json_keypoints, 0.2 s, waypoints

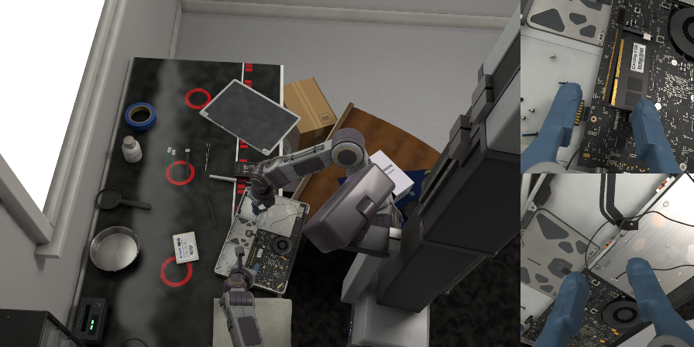R 390 -264 90, -4 4 -100, -66 -75 0, 30. L 395 -80 41, -6 -72 -70, -100 9 0, 38. Base. Camera 301 486 1491, 7 -53 -85, -98 -20 4
{"right": {"points": [393.8, -268.1, 209.6, 406.0, -244.8, 89.8, 373.2, -282.5, 89.6]}, "left": {"points": [402.1, 5.9, 124.5, 365.4, -77.3, 41.0, 423.7, -82.5, 41.0]}, "base": [0.0, 0.0, 0.000]}

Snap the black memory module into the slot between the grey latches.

{"left": {"points": [402.4, 6.0, 123.3, 365.6, -77.1, 39.7, 423.9, -82.3, 39.8]}}
